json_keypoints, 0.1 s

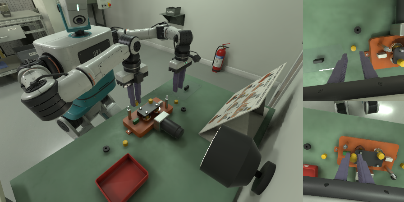R 387 -68 133, 0 1 -100, 29 96 1, 21. L 512 159 107, 0 -1 -100, -29 -96 1, 36. Base. Camera 692 -508 575, -35 69 -64, 89 45 -1
{"right": {"points": [386.4, -69.1, 253.0, 380.9, -88.1, 132.9, 392.6, -48.9, 133.1]}, "left": {"points": [511.6, 159.5, 227.0, 503.5, 132.0, 107.1, 519.8, 185.5, 106.8]}, "base": [0.0, 0.0, 0.000]}

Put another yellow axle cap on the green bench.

{"right": {"points": [379.4, -109.3, 250.6, 376.4, -118.7, 130.6, 382.2, -99.5, 130.6]}, "left": {"points": [507.7, 153.0, 244.9, 499.5, 125.6, 125.1, 515.9, 179.1, 124.8]}}
